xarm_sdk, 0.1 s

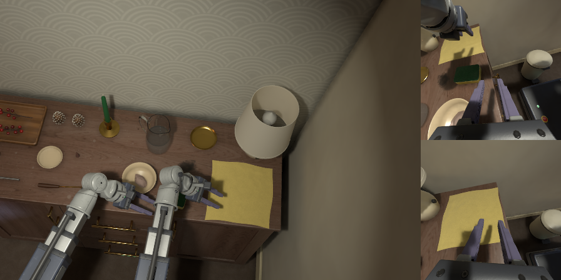R 567 -368 94, -1 -71 -71, -96 20 -18, 32. L 513 -138 96, -2 -71 -70, -98 14 -12, 29. Camera 41 -225 1599, 45 -6 -89, 9 -99 11
right.set_servo_cartesian([567.2, -368.5, 94.4, -165.4, -42.9, -112.0])
right.set_gripper_position(338)
left.set_servo_cartesian([513.1, -138.0, 95.9, -170.6, -44.6, -104.9])
left.set_gripper_position(309)

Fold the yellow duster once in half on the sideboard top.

right.set_servo_cartesian([554.7, -423.3, 94.4, -170.7, -44.3, -104.6])
left.set_servo_cartesian([526.7, -192.8, 95.0, -175.4, -44.8, -98.3])
